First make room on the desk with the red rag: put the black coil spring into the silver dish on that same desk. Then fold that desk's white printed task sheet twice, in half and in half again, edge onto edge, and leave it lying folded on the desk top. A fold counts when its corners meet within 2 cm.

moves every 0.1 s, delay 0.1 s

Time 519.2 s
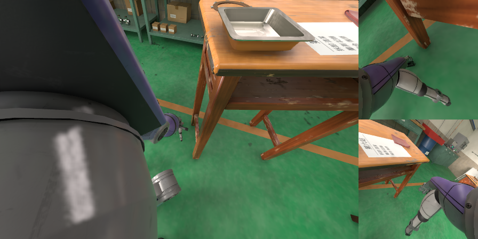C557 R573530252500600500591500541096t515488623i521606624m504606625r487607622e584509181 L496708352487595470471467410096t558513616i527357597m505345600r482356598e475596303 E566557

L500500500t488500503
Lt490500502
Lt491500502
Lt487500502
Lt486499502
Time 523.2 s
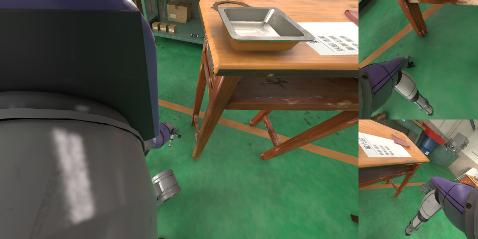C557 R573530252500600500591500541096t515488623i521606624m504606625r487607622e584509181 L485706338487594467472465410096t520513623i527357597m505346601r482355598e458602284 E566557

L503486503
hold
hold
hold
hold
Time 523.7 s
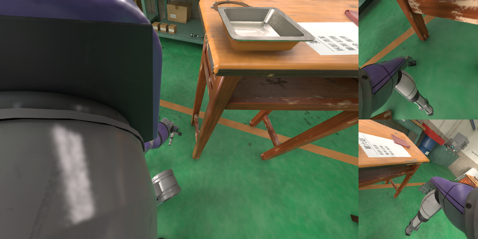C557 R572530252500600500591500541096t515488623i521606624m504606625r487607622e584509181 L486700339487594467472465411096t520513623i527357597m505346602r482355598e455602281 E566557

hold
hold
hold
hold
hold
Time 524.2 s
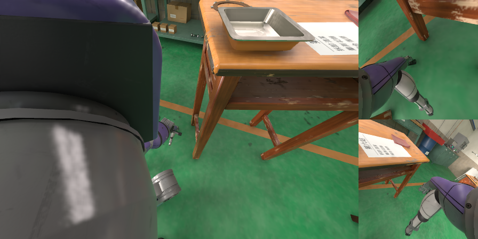C557 R572530252500600500591500541096t515488623i521606624m504606625r487607622e584509181 L486700339487594467472465411096t520513623i527357597m505346602r482355598e455602281 E566557

Li499502503m500507507r501507507
Li498502503m499507507r502507507
Li498502503m499507507r502507507
Li499502503m499508507r502507506
Li500503504m500508506r501507506
Li500505505m500508506r501508506
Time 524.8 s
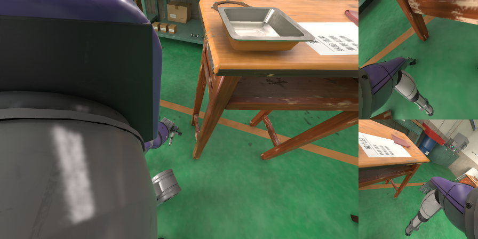C557 R572530252500600500591500541096t515488623i521606624m504606625r487607622e584509181 L486700339487594467472465411096t520513623i525359601m504356611r485364606e455602281 E566557

Li499507506m500508506r500508505
Li499505505m500508505
Lr500503502
Li500503503m500503501
Li500506505m500503501
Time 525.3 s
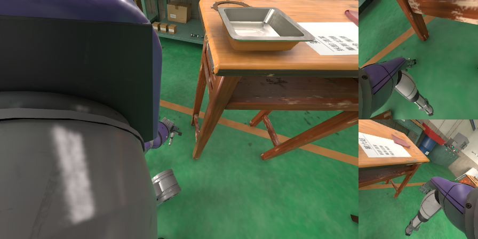C557 R572530252500600500591500541096t515488623i521606624m504606625r487607622e584509181 L486700339487594467472465411096t520513623i524367608m504368619r485375614e455602281 E566557

Li500507505m500503501
L500500501500501501500i500506504m500503501e497499504
L500501507502506503500m500503501e496498512
L499502513504512506500m500503501e496496519
L499503518505518508500i500501501m500503501
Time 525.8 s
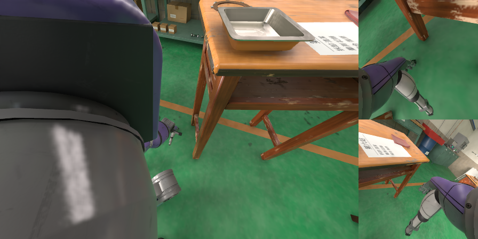C557 R572530252500600500591500541096t515488623i521606624m504606625r487607622e584509181 L486700340484594469470465411096t519513623i524376614m504373621r485375614e454601283 E566557

L498503520505521509500m500503501
L498503521506522510500
L498504522507522510500m500501500
L499506521506522509500
L498508518505520509500i500499500
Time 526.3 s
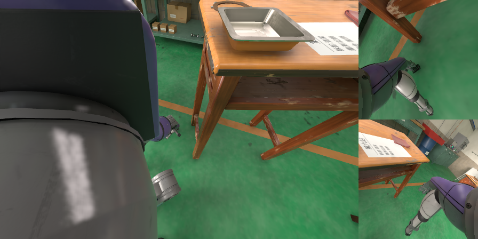C557 R573530252500600500591500541096t515488623i521606624m504606625r487607622e584509181 L484702351461591488445467423096t519513623i524376615m504377622r485375614e457599294 E566557

L498513512504512506500
L500518505502504502500
L501517502i500498499
L500512499i500497498
L497506494499498500500i500498499
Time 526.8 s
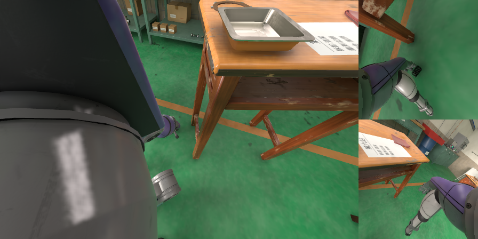C557 R573530252500600500591500541096t515488623i521606624m504606625r487607622e584509181 L483709357452588502434466433096t519513623i524377616m504377622r485375614e471596304 E566557

L495502490499496501500i500501500
L493500487499495501500i500501501
L494499488499495501500i500498499
L494499488499495501500
L495499488499495500500i500499499
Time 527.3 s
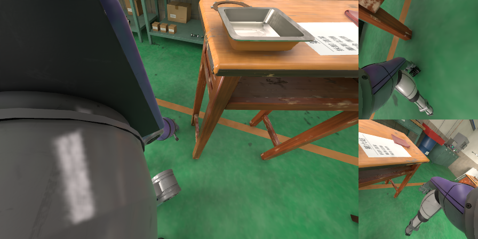C557 R573530252500600500591500541096t515488623i521606624m504606625r487607622e584509181 L481710352451587497439464430096t519513623i523377616m504377622r485375614e468598300 E566557

L495500487499495500500
L495499489500495501500
L495499488499496501500
L495499487499496501500
L496500488499495501500
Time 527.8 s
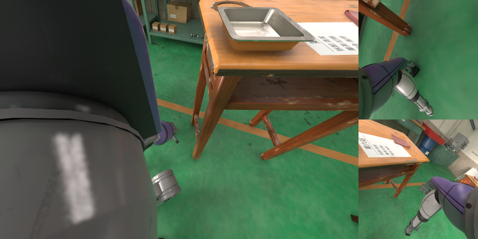C557 R573530252500600500591500541096t515488623i521606624m504606625r487607622e584509181 L478710345451587492446462425096t520513623i524376615m504377622r485375614e462600294 E566557

L496500488499495500500
L496500488499495500500
L496499488499495501500
L497499488500495501500
L496499487500496501500
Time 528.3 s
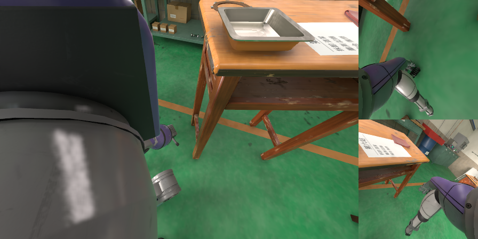C557 R573530252500600500591500541096t515488623i521606624m504606625r487607622e584509181 L476709339451586486453461421096t520513623i524376615m504377622r485375614e459601288 E566557

L496499488499497500500
L495500488
L494500489499500501500
L494499489
L494499489499500501500
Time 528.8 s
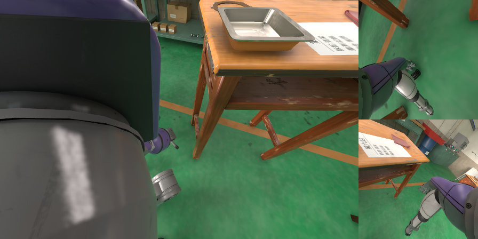C557 R573530252500600500591500541096t515488623i521606624m504606625r487607622e584509181 L474709333451586483457459420096t520513623i524376615m504377622r485375614e456601283 E566557

L494500489e490499495
L494500489499500500500e489498497
L495498490e488498498
L498494495499500500500e487497501
L500488501e485496504
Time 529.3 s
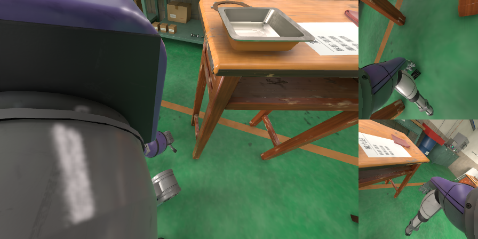C557 R573530253500600500591500541096t515488623i521606624m504606625r487607622e584509181 L471709327451585482457458420096t520513623i524376615m504377622r485375614e451601280 E566557

L501481503e482495501
L500478500
L500484500
hold
hold
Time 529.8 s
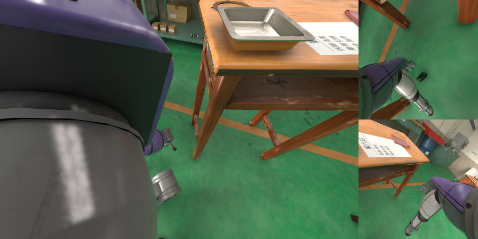C557 R573530252500600500591500541096t515488623i521606624m504606625r487607622e584509181 L471700327451585482457458420096t520513623i524376615m504377622r485375614e442598279 E566557

L500500500
hold
hold
hold
Li500501501
Li500503502m500501500r500502501
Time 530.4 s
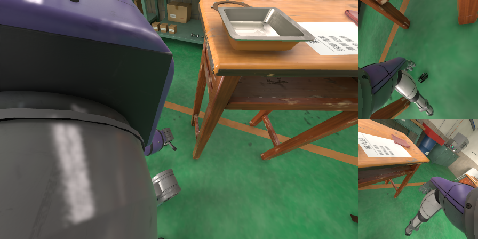C557 R572530252500600500591500541096t515488623i521606624m504606625r487607622e584509181 L471700327450585481457457420096t520513623i524376615m504377622r485375614e442598280 E566557

Lt498500500i500509505m501505501r501525507
Lt497500500i500512507m502511503r502565497
Lt496500500i500513507m502514503r504577466
Li500510505m501511502r504553447
Lm501506501r503519457
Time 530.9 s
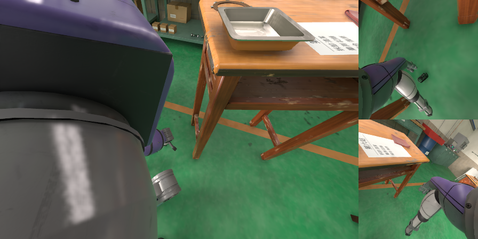C557 R572530252500600500591500541096t515488623i521606624m504606625r487607622e584509181 L471700327450585481457457420096t517513623i523388622m506388624r488441609e442598279 E566557

Lr501502481
hold
Lt500497501i500505501m500503500
L500501502501500497500t500492502i500511501m500509500r500500499
L499502503502501494500t500488502i500514501m500512500
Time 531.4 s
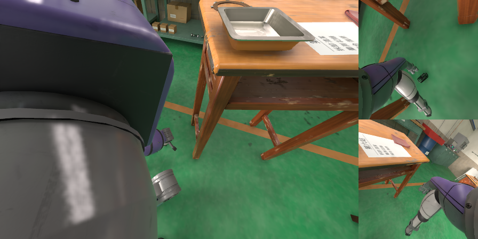C557 R572530252500600500591500541096t515488623i521606624m504606625r487607622e584509181 L471700327450585481457457420096t515512623i523396625m506394625r490460567e442598279 E566557

L498502504502501491500t500489501i500512500m500512500
L498502504503501490500t500490500i500511500m500512500
L498503504503501489500t499491499i500511500m500512500
L499503503503501489500t499491499i500505500m500510500
L498503504503501488500t500492500i500504500m500505500
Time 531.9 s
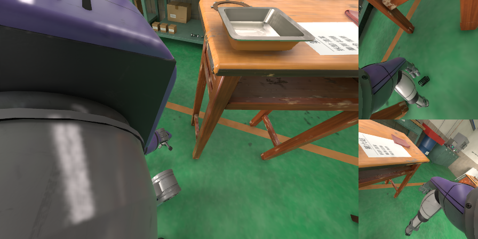C557 R573530252500600500591500541096t515488623i521606624m504606625r487607622e584509181 L471701329463592486450468420065t515495625i523416626m506413625r490460566e438597279 E566557

L498504504504501487500t500496500m500503500
L498505504504501488500
L499505504503501488500t500493499i500504499m500505499r500500499
L498505503503501488500t500499500i500501500m500501500r499500500
L497506503503501488500i500499500m500499500
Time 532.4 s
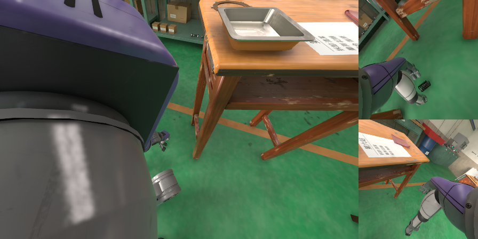C557 R572530252500600500591500541096t515488623i521606624m504606625r487607622e584509181 L471704332484598492443484419051t515487624i523421625m506420625r490460566e434595280 E566557

L498509503502500491500r500500501
L499513504502500495500t500501500
L500514502501500498500
L500514500
L500513500
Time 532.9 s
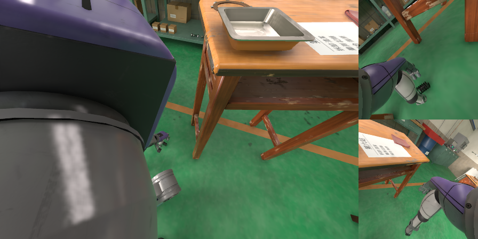C557 R572530252500600500591500541096t515488623i521606624m504606625r487607622e584509181 L471709333497600496441495419052t515487624i523420625m506420625r490460566e437596285 E566557

L501511500
L500509500
L500506501
hold
L500501500
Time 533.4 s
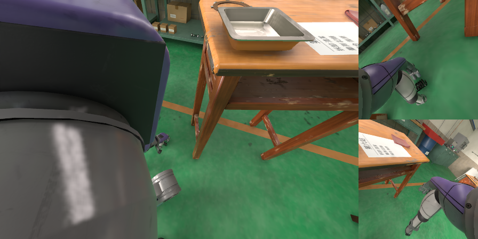C557 R572530252500600500591500541096t515488623i521606624m504606625r487607622e584509181 L471714333497600496441495419052t515487624i523420625m506420625r490460566e445598289 E566557

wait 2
Lt500497500i500503500m500503500
Lt500491500i500508500m500508500
Lt500488500i500512500m500512500
Lt500489500i500512500m500512500
Lt500490500i500512500m500512500
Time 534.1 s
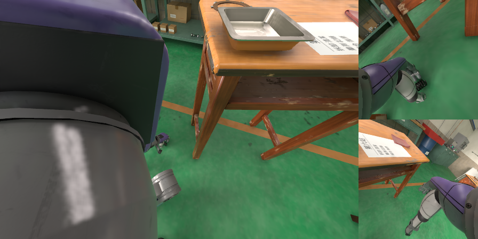C557 R572530252500600500591500541096t515488623i521606624m504606625r487607622e584509181 L471714333497600496441495419037t515479624i523428625m506427625r490460566e446598289 E566557

Lt500490500i500511500m500511500
Lt500493500i500503500m500505500
Lt501493498i500502499m500502498r500500499
Lt502485495i499505497m499505496r500500497
Lt502480492i498510496m499509495
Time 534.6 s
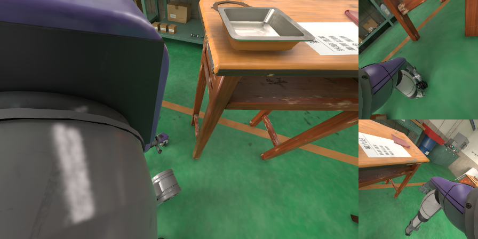C557 R573530252500600500591500541096t515488623i521606624m504606625r487607622e584509181 L471714333497600496441495419021t515473625i524436626m507436626r490460566e446598289 E566557

Lt502481494r500500497
Lt502481494i499512497m500511496r500500497
Lr500500497
Lr500500497
hold
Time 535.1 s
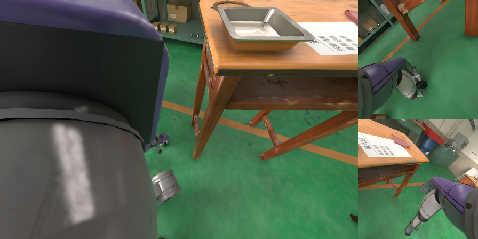C557 R572530252500600500591500541096t515488623i521606624m504606625r487607622e584509181 L471714333497600496441495419019t515471624i524437626m507437625r490460561e446598289 E566557

Lt502480494r500499497
L502498502500497500500
L504496505501494500500
L507494507502491500500r500499498
L510491510502489501500
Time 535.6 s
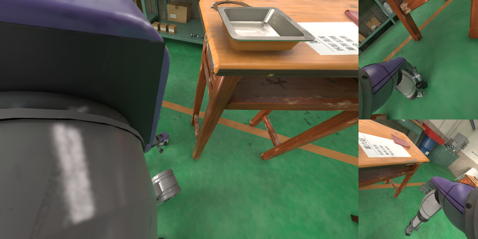C557 R573530252500600500591500541096t515488623i521606624m504606625r487607622e584509181 L472713335497600496446495416019t515472624i524437626m507437625r490459557e446598288 E566557

L515488513501488501500
L519485515500489501500
L523483516498491500500
L524482517496492501500
L525482517495493501500
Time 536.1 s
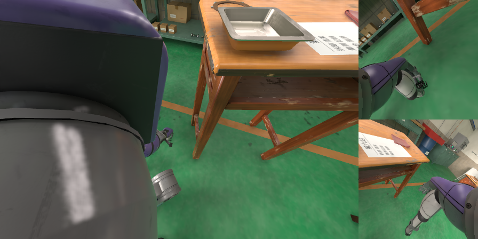C557 R572530252500600500591500541096t515488623i521606624m504606625r487607622e584509181 L481706342497600495462494407019t515472624i524437626m507437625r490458556e450601279 E566557

L524483515496494500500
L525483516496495500500
L524484515496495501500
L524484515496495501500
L520486513497496500500
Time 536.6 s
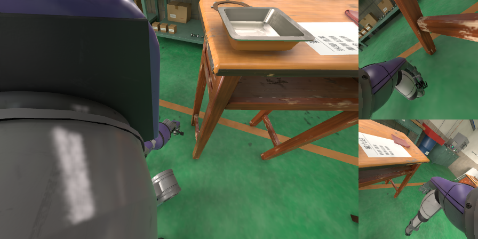C557 R572530252500600500591500541096t515488623i521606624m504606625r487607622e584509181 L493697349497599487473486405019t515472624i524437626m507437625r490458556e457602280 E566557

L518487512498496500500
L513491508498497501500
L508495504
hold
hold
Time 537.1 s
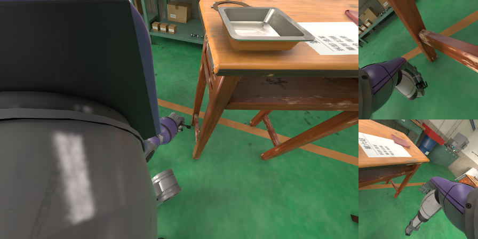C557 R573530252500600500591500541096t515488623i521606624m504606625r487607622e584509181 L500693353497598483477483404019t515472624i524437626m507437625r490458556e463602283 E566557

Lt503480494r500499500
R500498500e500499500 L500498500e497498502
R500493500e499496501 L500493500e496494501
R499487500e498491501 L499487500e496490500
R499481500e497485500 L500481500e496486499
R499475499e496480500 L501475500500500499500e495483498
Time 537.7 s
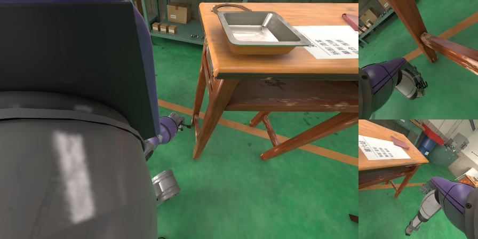C557 R573529253500600500591500541096t515488623i521606624m504606625r487607622e584510182 L501692353497598483477483404019t515472624i524437626m507437625r490457556e463603284 E566557

R499470499e495476500 L501470501e494481497
R499471500e494476499 L501472500e495480498
R499474500e494477498 L501474500e497479500
R500477500500500499500e494479497 L500477500e499478501
R500477500e494478497 L500478500e500477501
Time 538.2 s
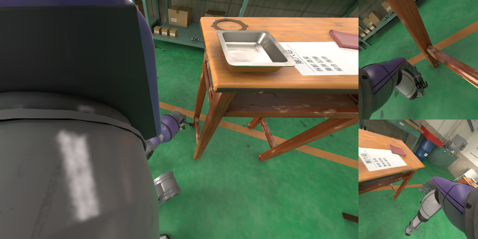C557 R575525254500600500591500541096t515488623i521606624m504606625r487607622e584509183 L504688355498599483477483404019t515472624i524437626m507437625r490457556e463603284 E566557

R500479500e494478496 L501479501e501476502
R500479500e494478496 L501478501e500476502
R500478500e494478496 L500478500e499476502
R500476500e494477496 L500477500e499475501
R500479500e494478496 L500479500e501475502
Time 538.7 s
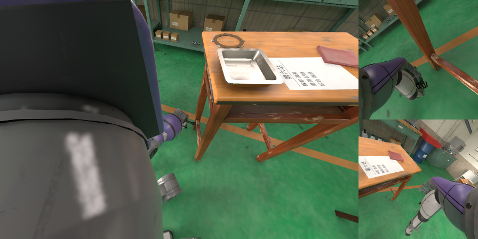C557 R579526255501600500591499541096t515488623i521606624m504606625r487607622e585510183 L508689357498599483477483404019t515472624i524437626m507437625r490457556e466604286 E566557

R500480500e494479496 L501480500e501475502
R500481500e494479496 L500480500t503480494i497512496m499510496e501475502
R501479500e494478496 L500479500e501475502
R501479500e494478496 L500479500e501475503
R501480500e494479496 L500480500e500475503
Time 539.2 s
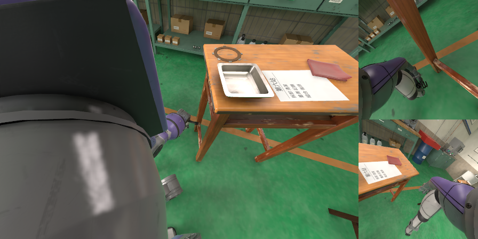C557 R583528257501600500591499541096t515488623i521606624m504606625r487607622e586511183 L512691359498599483477483404019t516472624i523437626m507437625r490457556e471604289 E566557

R500480500e495479496 L500479500e500475503
R501482500e495480496 L499482500e501475504
R501487501e495482496 L499486500e504474506
R501493501500500501500e497489497 L498492499e503482505
Le501493502
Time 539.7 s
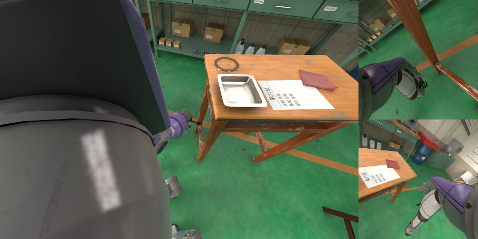C557 R587531259501600500591499541096t515488623i521606624m504606625r487607622e587513182 L515695360498599483477483404019t516472624i523437626m507438625r490457556e475603293 E566557

hold
R500499500
hold
L500500500
L498500502501500501500
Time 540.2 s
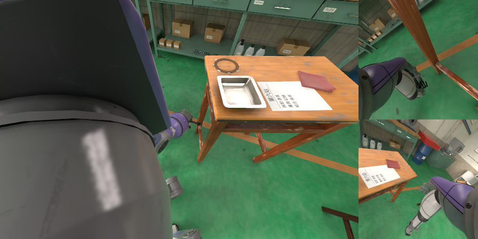C557 R587532259500600500591500541096t515488623i521606624m504606625r487607622e586512182 L515695360498599483477483404019t516472624i523437626m507438625r490457556e475602293 E566557

R500500500 L490498509504499501500t501480494m499509497
L480496516507498501500
L470494523511497502500
L466490528514497502500
L467481529515497502500
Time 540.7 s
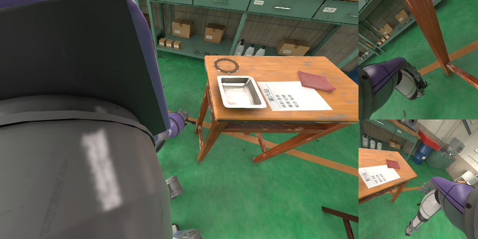C557 R587532259500600500591500541096t515488623i521606624m504606625r487607622e586512182 L506693368496600495481494402019t515472624i523437626m506437626r490457556e472602293 E566557

L472471527515497501500
L481460522514497499500
L490454516513497498500
L497449512511497498500
L501449509510498498500
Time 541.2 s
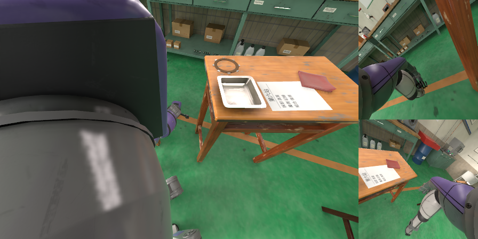C557 R587532259500600500591500541096t515488623i521606624m504606625r487607622e586512182 L495675380496598519486518403019t515472624i523437626m506437626r490457556e463603286 E566557

L502448509509498497500e485500491
L502448509509498497500e476497500
L503449508509498498500e470493509
L503448508509498498500e472491512
L503448508509498497500e482494509
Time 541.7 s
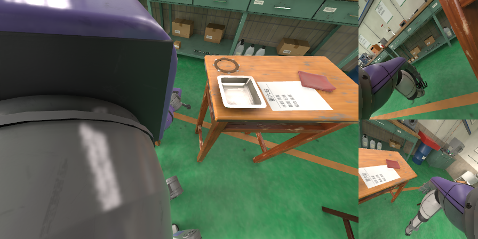C557 R587532259500600500591500541096t515488623i521606624m504606625r487607622e586512182 L496647385499594535491535407019t515472624i523437626m506437626r490457556e453602283 E566557

L504449508509498497500e493498504
L503449509509498498500
L503448509509498498500
L503448509509498497500
L503448509509498497500t501480494i499512496m500509496
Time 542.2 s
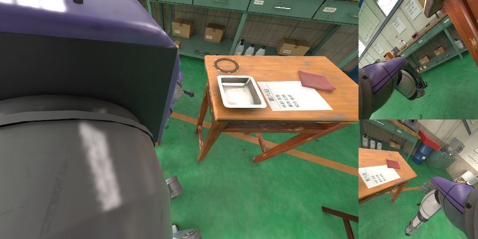C557 R587532259500600500591500541096t515488623i521606624m504606625r487607622e586512182 L498620390502587550496550413019t515472624i523437626m506437626r490457556e448600287 E566557

L503448509509498498500
L502449509509498498500e503497515
L502447509509498498500e504496517
L503449508509498498500e506496518
L504449508509498497500
